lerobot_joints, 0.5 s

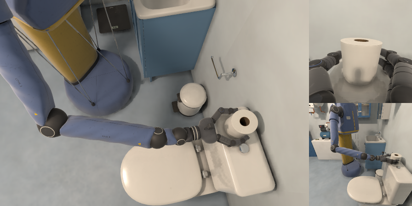R joints 28 24 -39 78 -12 10 124, 985 -8 852, 71 70 0, 70 -71 0, 101, tips 0 -62 177, 15 61 178, -15 61 178. Torso joints 755. Camera 807 -406 1791, -18 28 -94, 83 55 1
{"j1.pos": 28.1, "j2.pos": 23.8, "j3.pos": -39.5, "j4.pos": 78.4, "j5.pos": -12.0, "j6.pos": 10.0, "j7.pos": 123.6, "grip.pos": 66, "thumb_x.pos": 0.0, "thumb_y.pos": -62.0, "thumb_z.pos": 176.5, "index_x.pos": 15.2, "index_y.pos": 61.4, "index_z.pos": 178.1, "middle_x.pos": -15.2, "middle_y.pos": 61.4, "middle_z.pos": 177.9, "t1.pos": 755.3}

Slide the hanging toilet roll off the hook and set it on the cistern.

{"j1.pos": 28.2, "j2.pos": 23.8, "j3.pos": -39.4, "j4.pos": 78.6, "j5.pos": -12.1, "j6.pos": 9.7, "j7.pos": 123.7, "grip.pos": 56, "thumb_x.pos": 0.0, "thumb_y.pos": -56.8, "thumb_z.pos": 176.7, "index_x.pos": 15.2, "index_y.pos": 58.9, "index_z.pos": 178.4, "middle_x.pos": -15.2, "middle_y.pos": 57.8, "middle_z.pos": 178.1, "t1.pos": 755.2}
